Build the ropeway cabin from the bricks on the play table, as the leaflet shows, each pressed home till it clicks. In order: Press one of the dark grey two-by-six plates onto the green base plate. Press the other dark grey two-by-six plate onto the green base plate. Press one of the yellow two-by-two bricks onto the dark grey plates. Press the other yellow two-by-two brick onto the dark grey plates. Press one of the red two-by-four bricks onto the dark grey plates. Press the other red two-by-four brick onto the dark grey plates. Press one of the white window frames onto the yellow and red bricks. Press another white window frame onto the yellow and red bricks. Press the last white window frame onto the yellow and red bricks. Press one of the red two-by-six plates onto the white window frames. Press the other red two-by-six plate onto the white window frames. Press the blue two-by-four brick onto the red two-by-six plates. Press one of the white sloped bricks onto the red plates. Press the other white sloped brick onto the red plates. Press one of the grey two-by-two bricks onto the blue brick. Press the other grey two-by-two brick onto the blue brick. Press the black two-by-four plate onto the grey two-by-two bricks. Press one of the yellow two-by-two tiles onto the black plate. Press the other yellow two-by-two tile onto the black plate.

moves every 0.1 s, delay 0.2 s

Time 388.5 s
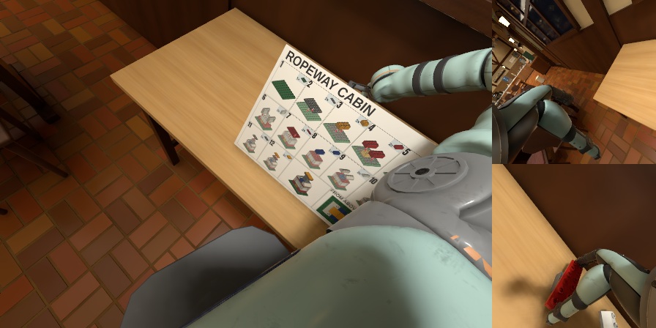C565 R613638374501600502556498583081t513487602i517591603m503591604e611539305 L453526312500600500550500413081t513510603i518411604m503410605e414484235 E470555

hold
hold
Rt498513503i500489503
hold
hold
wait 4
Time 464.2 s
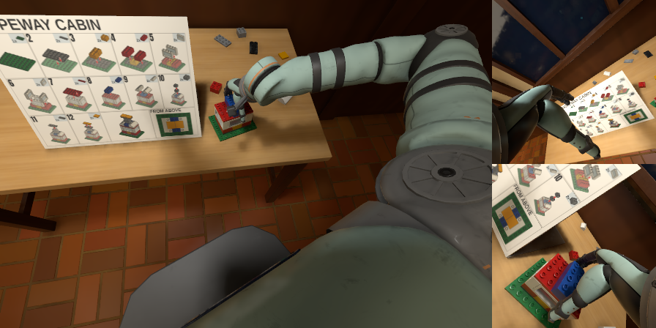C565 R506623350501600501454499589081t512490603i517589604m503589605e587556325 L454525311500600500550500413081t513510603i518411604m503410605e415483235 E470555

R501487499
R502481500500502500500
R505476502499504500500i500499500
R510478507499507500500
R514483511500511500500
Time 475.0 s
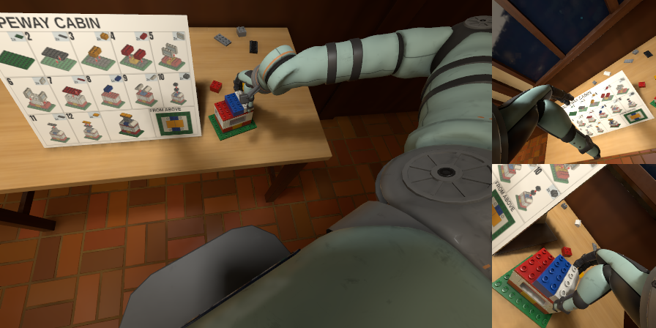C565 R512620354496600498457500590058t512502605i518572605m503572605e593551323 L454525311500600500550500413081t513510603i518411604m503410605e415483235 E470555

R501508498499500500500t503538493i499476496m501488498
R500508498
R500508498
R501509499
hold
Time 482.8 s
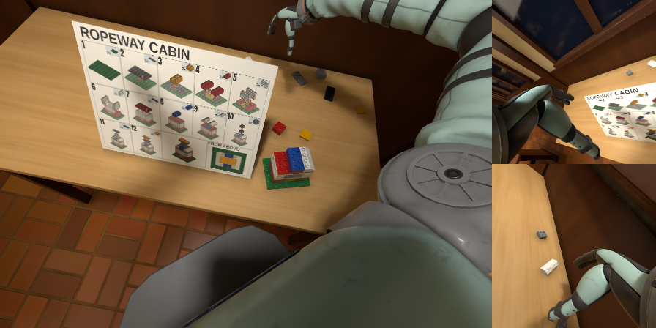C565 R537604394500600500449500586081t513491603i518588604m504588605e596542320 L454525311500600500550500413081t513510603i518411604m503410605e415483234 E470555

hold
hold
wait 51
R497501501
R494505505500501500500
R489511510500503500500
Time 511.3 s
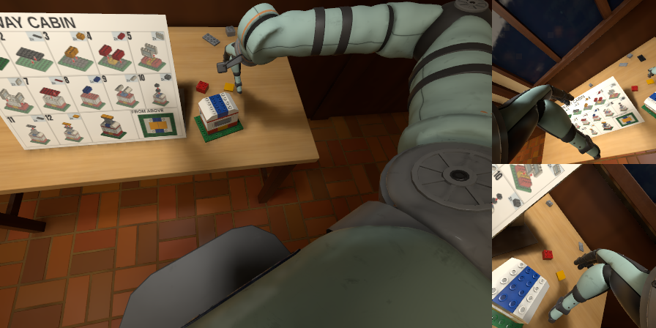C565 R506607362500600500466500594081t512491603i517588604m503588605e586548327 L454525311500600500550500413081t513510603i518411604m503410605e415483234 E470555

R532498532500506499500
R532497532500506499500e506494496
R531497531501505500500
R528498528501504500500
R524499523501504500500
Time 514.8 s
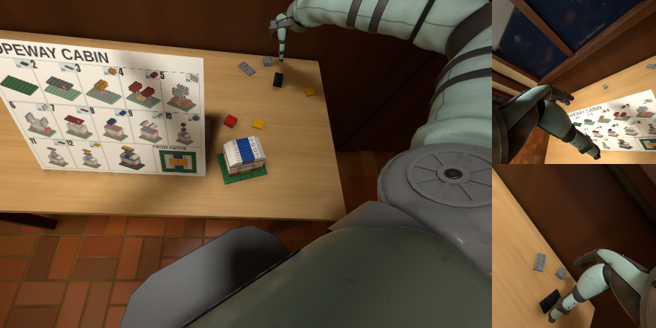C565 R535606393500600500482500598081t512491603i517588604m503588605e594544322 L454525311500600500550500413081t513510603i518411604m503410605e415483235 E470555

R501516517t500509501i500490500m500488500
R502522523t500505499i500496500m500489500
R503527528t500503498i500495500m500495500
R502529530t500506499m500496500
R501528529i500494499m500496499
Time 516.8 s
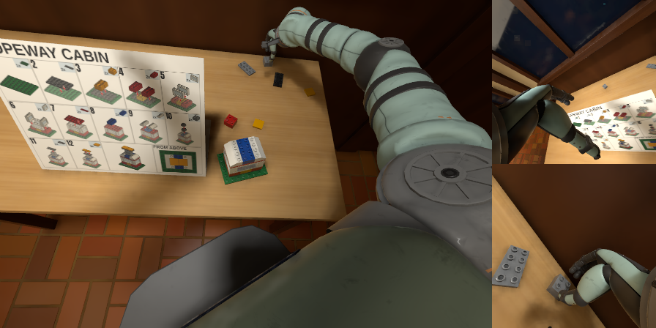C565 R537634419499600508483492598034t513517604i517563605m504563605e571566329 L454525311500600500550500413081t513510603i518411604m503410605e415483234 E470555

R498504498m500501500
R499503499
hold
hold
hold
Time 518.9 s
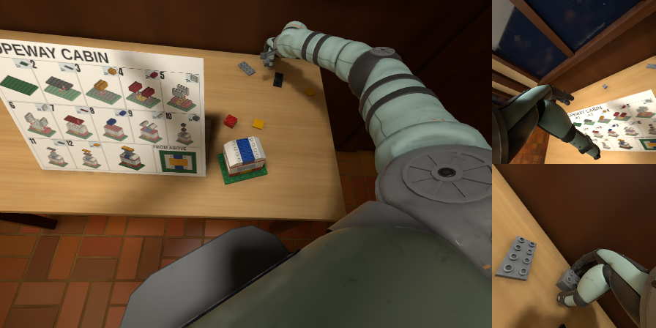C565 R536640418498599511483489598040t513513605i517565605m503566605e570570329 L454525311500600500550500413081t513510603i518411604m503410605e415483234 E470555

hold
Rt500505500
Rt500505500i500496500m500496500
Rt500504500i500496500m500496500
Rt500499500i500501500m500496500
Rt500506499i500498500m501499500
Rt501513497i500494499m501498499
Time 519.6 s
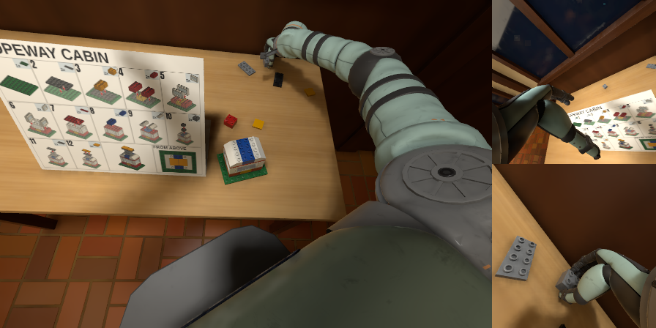C565 R536640418498599511483489598029t513518605i517559605m503560605e570570329 L454525311500600500550500413081t513510603i518411604m503410605e415483234 E470555

Rt501519495i500490497m501497498
Rt501516495m500495498
Rt501516496i500489497m500493498
hold
hold
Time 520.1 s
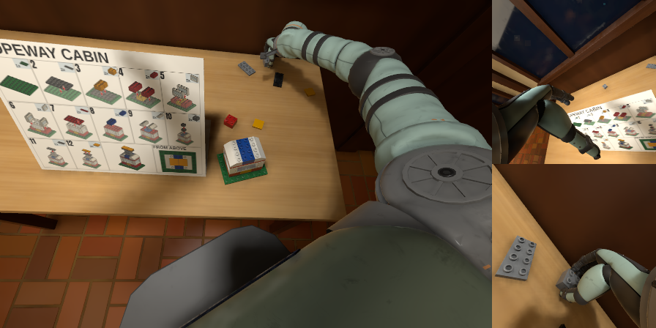C565 R536640418498599511483489598027t513520604i518559605m504560605e570570329 L454525311500600500550500413081t513510603i518411604m503410605e415483234 E470555

Rt501508498i500495499m500497499
Rt500501500i500501500m500501500
Rt500499500m500502500
Rt500499500i500502500m500502500
Rt500498500i500502500m500502500
Ri500503500m500502500
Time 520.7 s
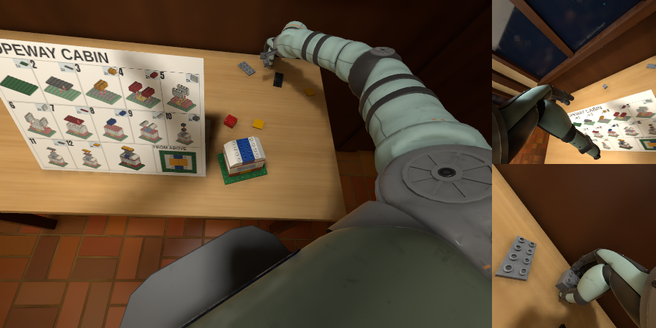C565 R536640418498599511483489598030t513518604i518560605m504561605e570570329 L454525311500600500550500413081t513510603i518411604m503410605e415483234 E470555

Ri500502500
Rt500498500
Rm500501500
R500496498t500498500
R500495498
Ri500501500
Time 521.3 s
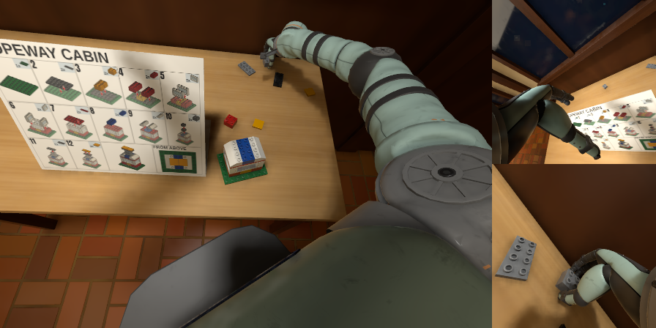C565 R536640418498599511483489598035t513516604i518563605m504564605e570570329 L454525311500600500550500413081t513510603i518411604m503410605e415483234 E470555

R499496498
hold
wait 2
Rt500505500i500496500m500495500
hold
Rt500505500i500496500
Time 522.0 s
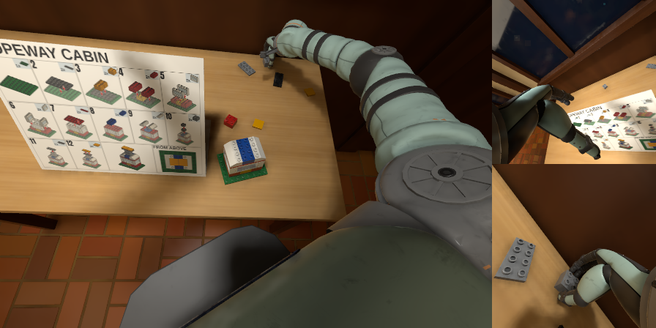C565 R536639418498599511483489598037t513515604i518564605m504564605e570570329 L454525311500600500550500413081t513510603i518411604m503410605e415483234 E470555

Rt500501500i500496500
Rt500499500i500496500m500501500
Rt500504499i500499500m500499500
Rt501512498i499496499m500497499
Rt501518496i499493498m500494499
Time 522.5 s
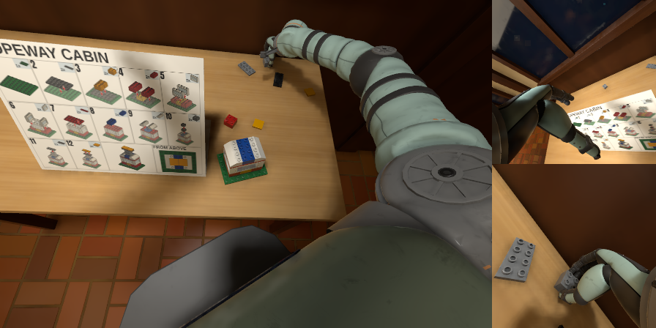C565 R536639418498599511483489598030t513517605i518559605m504560605e570570329 L454525311500600500550500413081t513510603i518411604m503410605e415483234 E470555

Ri499491498m500494498
Rt501516496i500489498m500493498
hold
R500495496
R500490494
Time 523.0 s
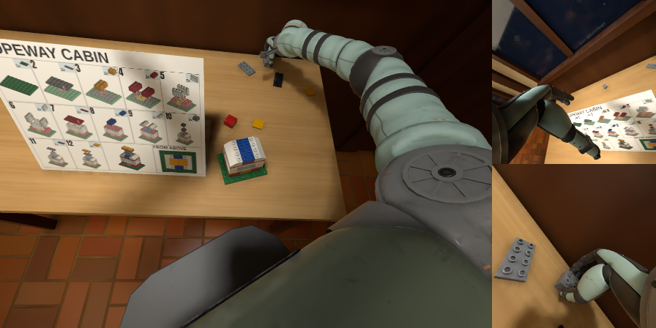C565 R536639418498599511483489598027t513520604i518559605m503560605e570570329 L454525311500600500550500413081t513510603i518411604m503410605e415483234 E470555

R500482490e514486500
R501473485
R501465479500500501500
R501459474
R500458469
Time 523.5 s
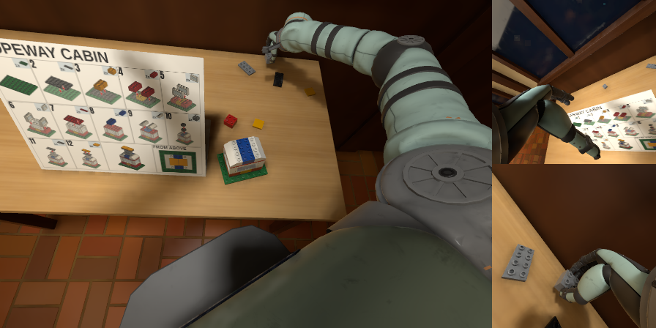C565 R537631414498599512483488598027t513520604i518559605m503559605e578563328 L454525311500600500550500413081t513510603i518411604m503410605e415483234 E470555

R499459466
R498462467
R497466471
R497474477
R497482484
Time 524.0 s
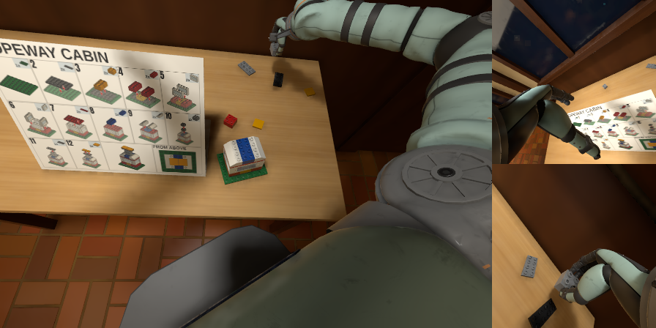C565 R536610398498599512483488598027t513520604i518559605m503559605e594549322 L454525311500600500550500413081t513510603i518411604m503410605e415483234 E470555

R498489491
hold
R500497498
hold
hold
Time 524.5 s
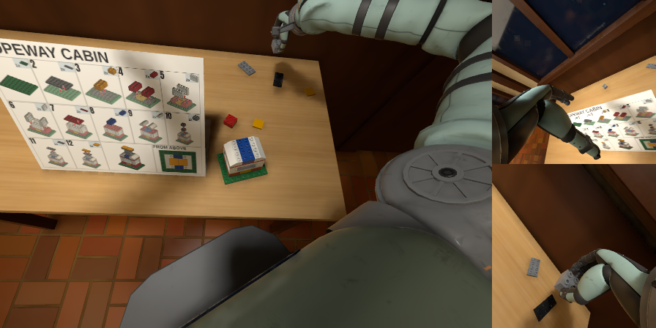C565 R536604392498599511483488598027t513520604i518559605m503559605e597543319 L454525311500600500550500413081t513510603i518411604m503410605e415483234 E470555

B496501497
B485505488
B471510476
B459514466
B453516461
B453516462
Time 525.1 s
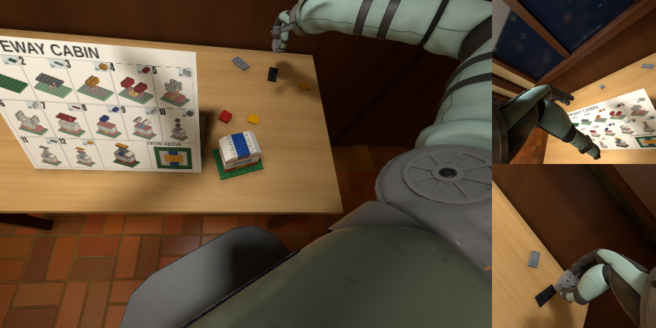C566 R536604390498599510483489598027t513520604i518559605m503559605e599542316 L454525310500600499550499413081t513510603i518411604m503410605e416482231 E470555

B459514467
B470510476
B486505488
hold
hold
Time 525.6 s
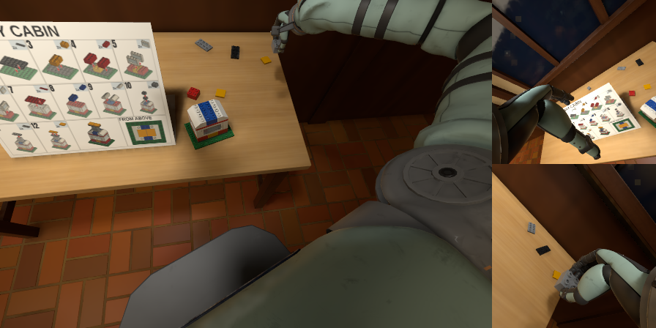C565 R535603393497599512483488598027t513520604i518559605m503559605e596544322 L453524312500600500550500413081t513510603i518411604m503410605e414484237 E470555

hold
hold
hold
hold
hold
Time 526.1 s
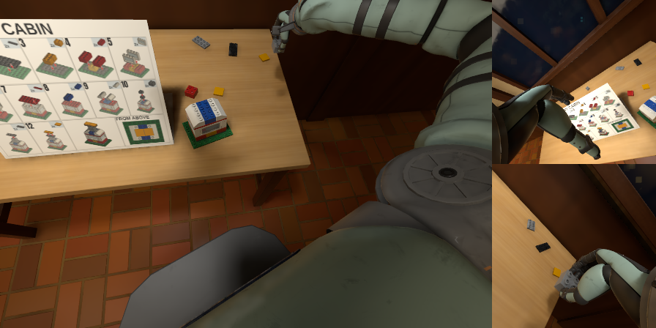C565 R536604392498599511483489598027t513520604i518559605m503559605e598543318 L454525311500600499550499413081t513510603i518411604m503410605e415483233 E470555

hold
hold
R496498494
R492497488500499500500
R484497482500497500500
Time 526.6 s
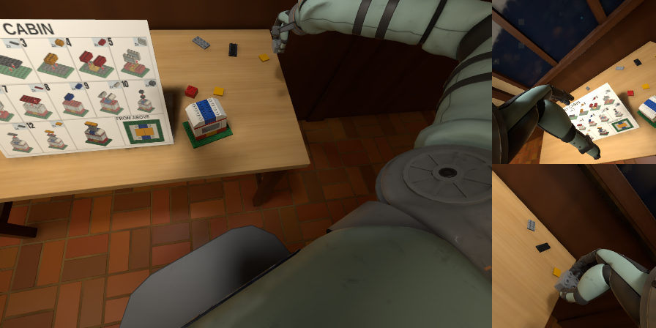C565 R536604392498599511483489598027t513520604i518559605m503559605e598543319 L454525311500600500550499413081t513510603i518411604m503410605e415483234 E470555

R476498477500496500500
R470499472500495500500
R467498468499494500500
R466498466499494500500
R466499465500494499500
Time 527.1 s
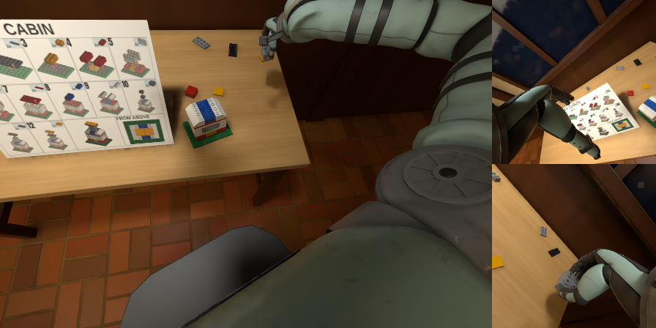C565 R525604382497599511477488597027t513520604i518559605m503559605e596544320 L454525311500600500550500413081t513510603i518411604m503410605e415483234 E470555

R466499466499494499500
R467499467499494500500
R466500466499494500500e479508511
R467501465499494500500
R468504466499494500500
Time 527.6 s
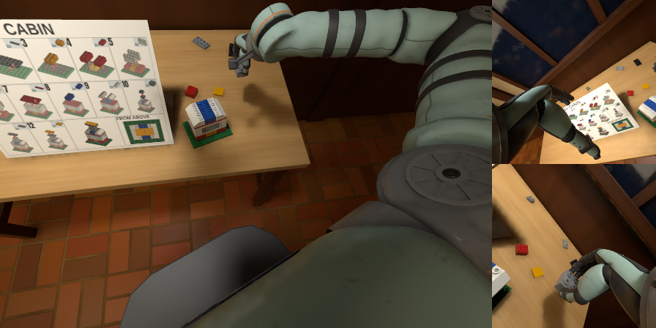C565 R507604364497599510467490594027t513520604i518559605m503559605e589549325 L454525311500600500550500413081t513510603i518411604m503410605e415483234 E470555

R470508467499494501500
R475510470499496501500
R480511475499497501500
R486508482499498501500
R492505488499499501500
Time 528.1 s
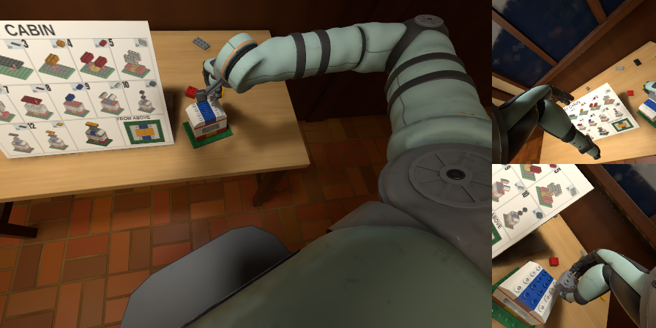C565 R490608347495600508457491590027t513520604i518559605m503559605e576557330 L454525311500600500550500413081t513510603i518411604m503410605e415483235 E470555

R497502494500499501500
R499499497
hold
hold
hold
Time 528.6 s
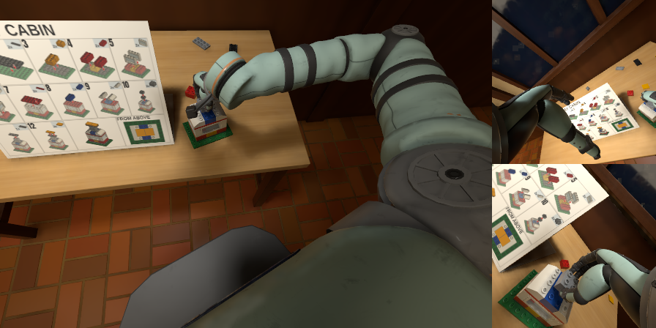C565 R486611341494600507455491589027t513520604i518559605m503559605e572561331 L454525311500600500550500413081t513510603i518411604m503410605e415483235 E470555

hold
R500499500
R501500500
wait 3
R499500499500500499500
R499502499
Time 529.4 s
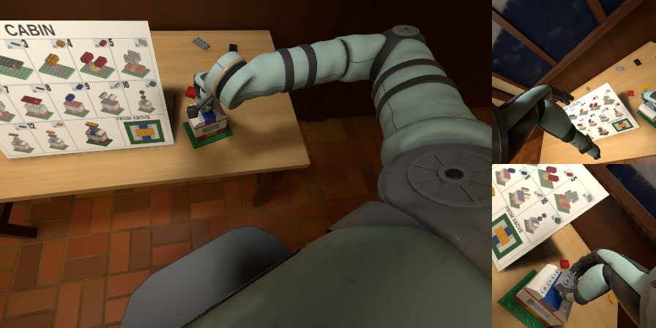C565 R486612342494600507455491589027t513520604i518559605m503559605e573561330 L454525311500600500550500413081t513510603i518411604m503410605e415483235 E470555

R500504499
R500504500
Rt500516496i499490497m501495499
hold
hold
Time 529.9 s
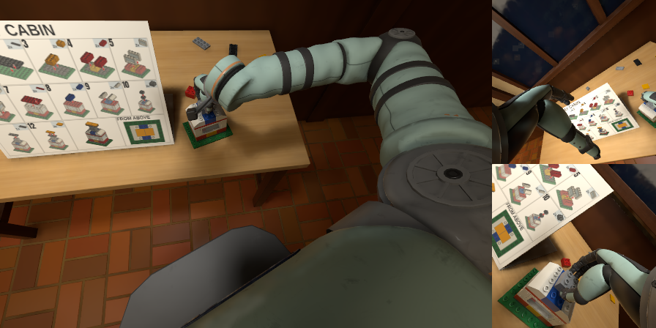C565 R486614342494600507455492589027t513520604i518559605m503559605e572562330 L454525311500600500550500413081t513510603i518411604m503410605e415483234 E470555

R500499499500501499500
hold
R500499499500500500500
R500500499
R500501499
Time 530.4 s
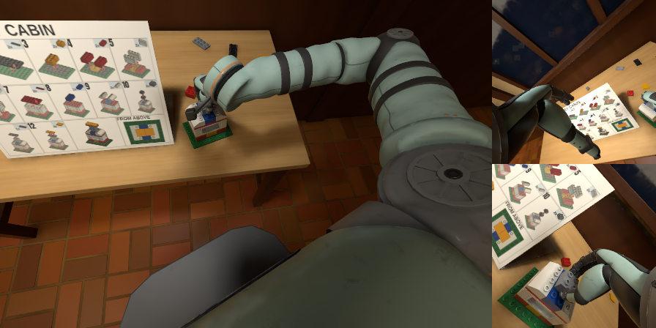C565 R486614342495600506456492589027t512520604i517559605m504560605e572562330 L454525311500600500550500413081t513510603i518411604m503410605e415483235 E470555

R500501499
R500501499
hold
R500501500
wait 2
R500502499t502519495i500488497m499494499
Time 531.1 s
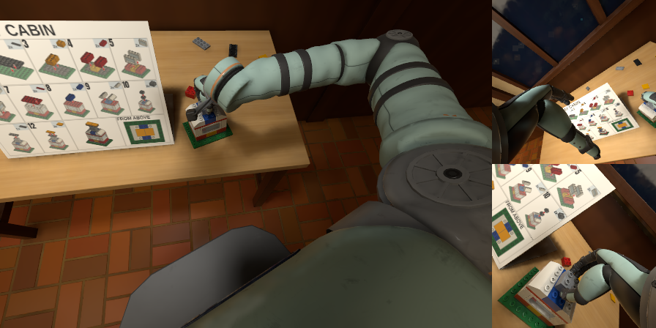C565 R486615342495600507456492589027t512520604i517559605m504559605e572563331 L454525311500600500550500413081t513510603i518411604m503410605e415483235 E470555

R500503499t503521494i500487496m499493498
R501503499
R501504499
R501505499
R501505499
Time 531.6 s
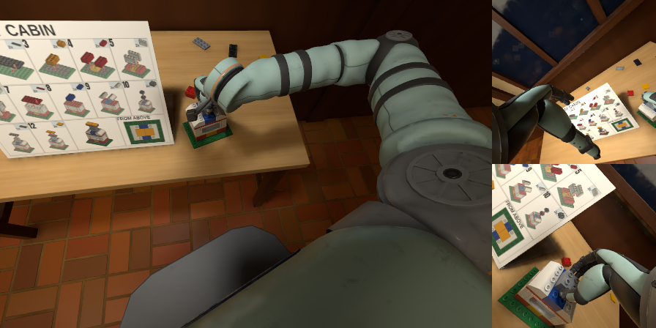C565 R486615343495600507456492589026t512520604i517558605m503559605e572563331 L454525311500600500550500413081t513510603i518411604m503410605e415483235 E470555

R501505499
R501505499
hold
R500505499
hold
hold
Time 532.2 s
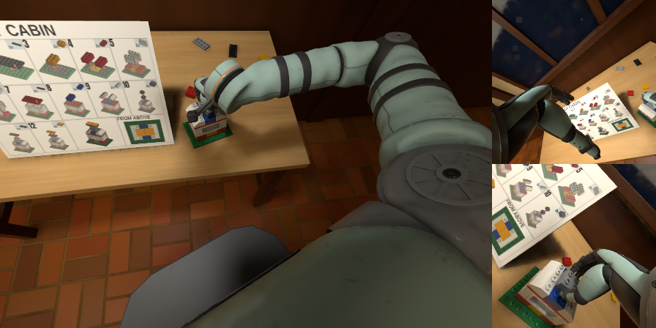C565 R486616343495600507455492589026t512520604i517559605m503559605e572564331 L454525311500600500550500413081t513510603i518411604m503410605e415483235 E470555

R501503499t501511497i500493498m500496499
R501502499t500499500i500499500m500499500
R501501499i500501500m500501500
Rt500498500i500502500m500502500
Rt500498500i500502500m500502500
Rt500497500i500502500m500503500
Rt500491500i500507500m500506500
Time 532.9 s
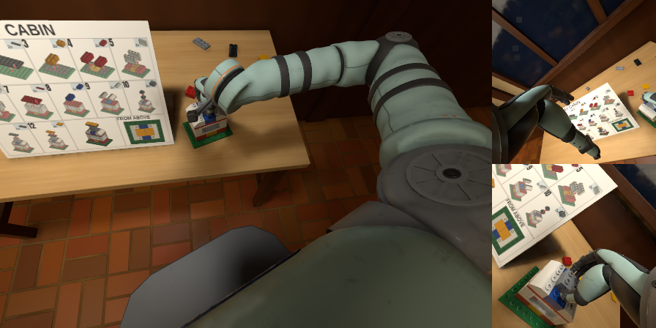C565 R486616342495600506455492589029t512519604i518561605m503561605e572564330 L454525311500600500550500413081t513510603i518411604m503410605e415483235 E470555

Rt501489501
Rt501488501i500504501
Rt501489501m501501500
R500500498t501490500i500499500
Rt501490500
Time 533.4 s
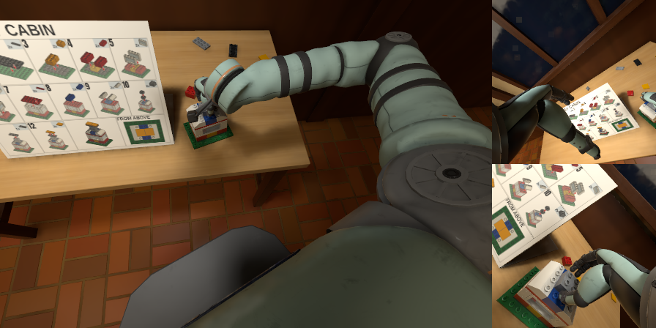C565 R486616342495600506456492589040t512515604i518568605m503567605e572564330 L454525311500600500550500413081t513510603i518411604m503410605e415483235 E470555

R500500499t502493500
R500494499500500500500t500501500e498494502
R501487499500500499500t500505500
R504477501498500498500t499506500
R508469503497500498500
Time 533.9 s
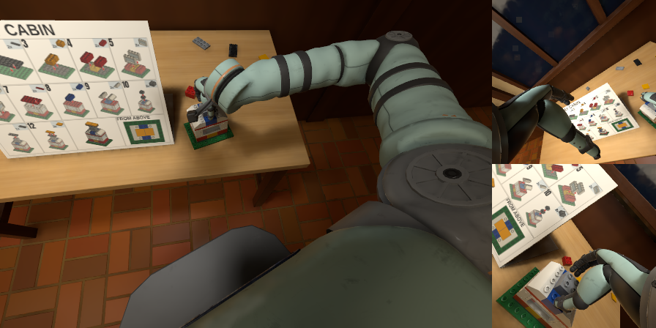C565 R486615342495600506456492589049t513505604i518567605m504567605e572562330 L454525311500600500550500413081t513510603i518411604m503410605e415483234 E470555

R517468505497501497500
R527471507496502497500
R536478509497503498500t500501500
R544486510499504499500
R548490512499504499500
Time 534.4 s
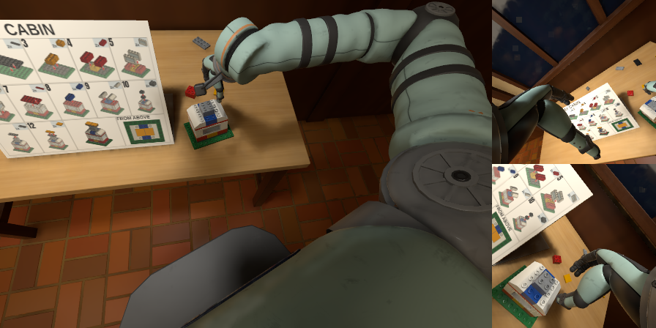C565 R494601345499600501457499590044t512511604i518567605m504567605e579550330 L454525311500600500550500413081t513510603i518411604m503410605e415483234 E470555

R548490512499504500500
R547491511500504500500
R547492510500504499500
R547493511500504499500
R548492511500504500500
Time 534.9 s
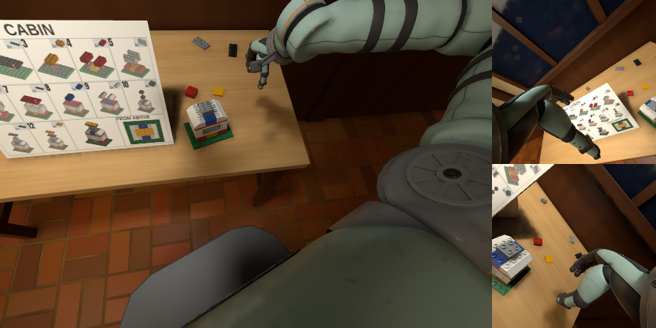C565 R520596351499600500463500593043t512511604i518567605m504567605e601537316 L454525311500600500550500413081t513510603i518411604m503410605e415483234 E470555

R549492511500504500500
R549491511500505499500
R548492511500505499500
R547493510500504500500
R547493510500504500500e505486478
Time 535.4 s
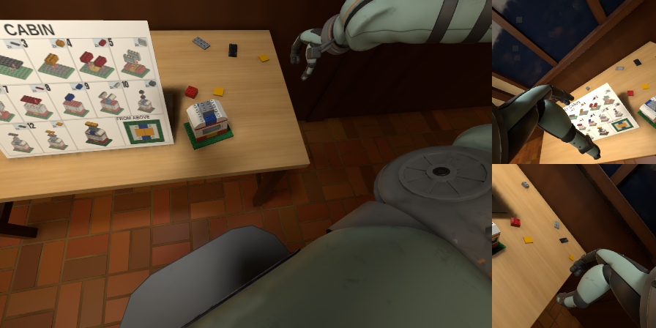C565 R546592358500600500471500596043t512511604i518567605m504567605e612521298 L454525311500600500550500413081t513510603i518411604m503410605e415483235 E470555

R548493510500504499500
R547492509500504499500
R546491508500504500500
R542491508501504500500
R536493508501503499500
